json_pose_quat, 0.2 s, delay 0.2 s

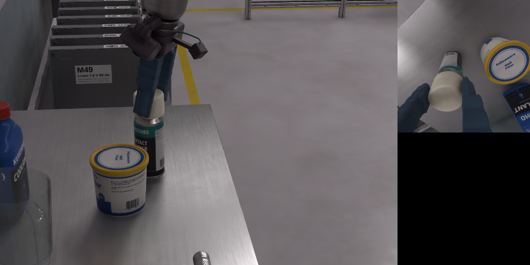R 670 331 167, 22 6 -97, -30 96 0, 64. Camera -192 1237 744, 55 -70 -45, -78 -63 1
{"arm": {"position": [0.670, 0.331, 0.167], "rotation": [0.112, -0.149, 0.982, 0.016], "gripper": 0.064}}

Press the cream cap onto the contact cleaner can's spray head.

{"arm": {"position": [0.671, 0.331, 0.164], "rotation": [0.113, -0.149, 0.982, 0.016], "gripper": 0.044}}
